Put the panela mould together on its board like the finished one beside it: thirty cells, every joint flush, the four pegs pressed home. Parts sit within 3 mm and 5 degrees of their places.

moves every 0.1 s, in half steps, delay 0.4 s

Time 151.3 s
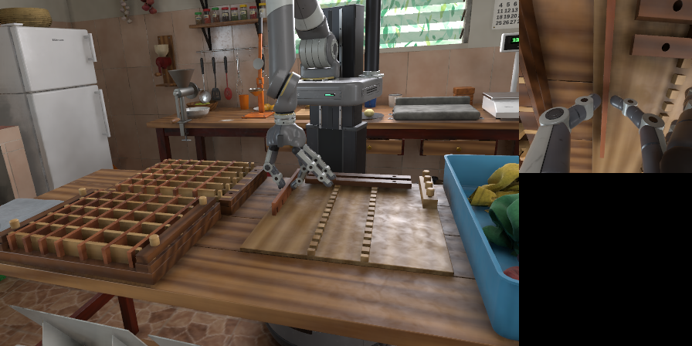C518 R516591511500600500595499469015t500480676i530625657m500518678r470624657e521429547

Rt500506500m500494500
Rt500506500m500494500
Rm500498500
Rt500509496i500497503m500486494r500499501
Rt500517492i500493506m500473486r500495504
Rt500523488i500493506m500464479r500491507
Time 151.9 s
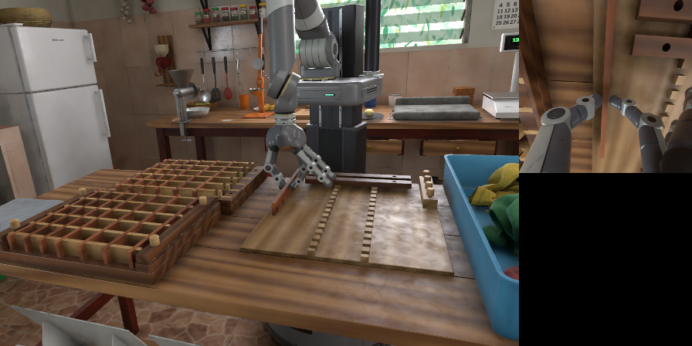C518 R516591511500600500595500469009t500483676i530625657m500515679r470624657e521429546

Ri500492506r500492506
R500496500i500492506m500464480r500492506
R500482500t500522489i500492506r500492505
R500466500i500492505r500492505
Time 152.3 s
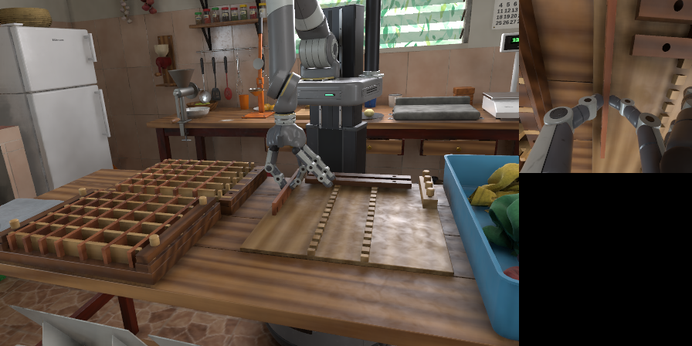C518 R516591511500600500595500469005t500486676i530622659m500513678r470623659e521429546

R500452500i500492505r500492505
R497444501i500492505r500492505
R487432505i500492505r500492505
R470426511499500497500i500493504r500492504
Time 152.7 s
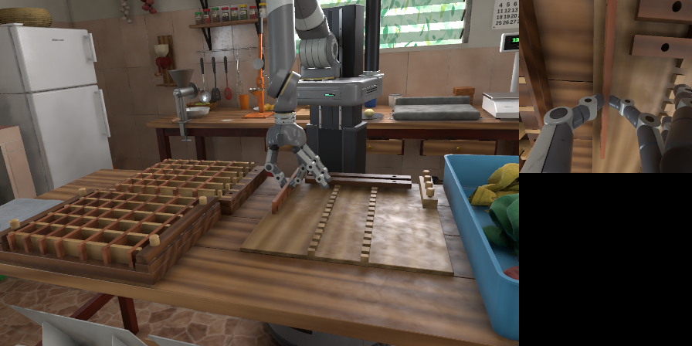C518 R516589511500600500595500469004t500487675i530612667m500513678r470612667e521428548

R438446523498500492500e486474559
R408472532498500489500r500496502e463494543
R393492536496500488500i500498501r500497501e438508540
R389502538496502488500
